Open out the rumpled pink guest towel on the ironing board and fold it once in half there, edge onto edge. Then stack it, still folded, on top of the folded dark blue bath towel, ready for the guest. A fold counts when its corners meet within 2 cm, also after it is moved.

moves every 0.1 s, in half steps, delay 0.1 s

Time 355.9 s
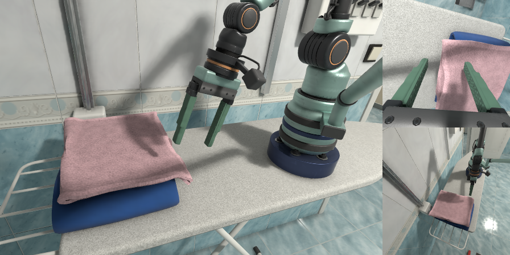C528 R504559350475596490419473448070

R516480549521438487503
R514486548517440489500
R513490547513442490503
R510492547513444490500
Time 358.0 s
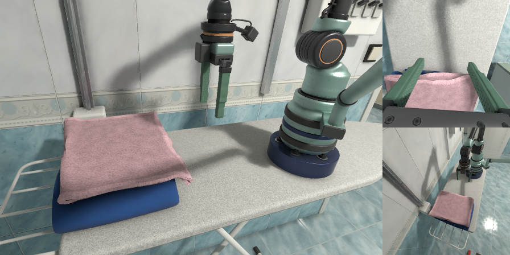C528 R515553368500600500533500405079

R517500458
R508500477
hold
R500500500
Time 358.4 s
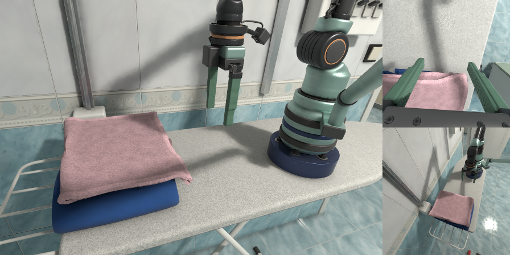C528 R517553363500600500533500405079

hold
hold
hold
hold
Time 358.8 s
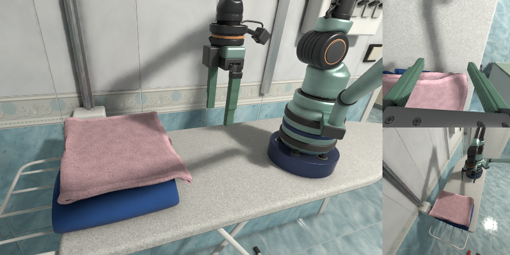C528 R517553363500600500533500405079

hold
hold
hold
hold
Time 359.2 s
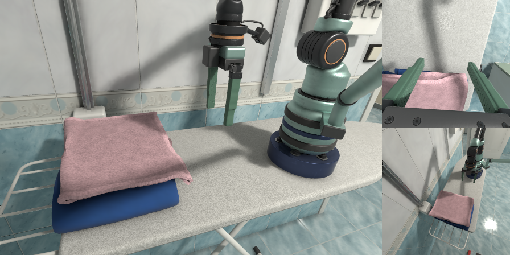C528 R517553363500600500533500405079

done
